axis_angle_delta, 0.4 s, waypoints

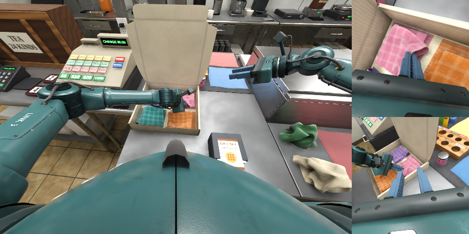R 529 -232 234, 49 73 -48, 83 -55 0, 30. L 563 -44 34, 57 -40 -72, -82 -18 -55, 2. Base. Head 0 52. Camera 104 0 497, 62 0 -79, 0 -100 0

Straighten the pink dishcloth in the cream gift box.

right position: 0.0 0.0 0.0; rotation: -0.36 -0.57 0.74 0.5
left position: 0.7 0.0 1.6; rotation: 0.97 0.05 -0.24 9.4; gripper: 0.0
base: -0.1 0.0 0.0
head: -0.2 -0.1
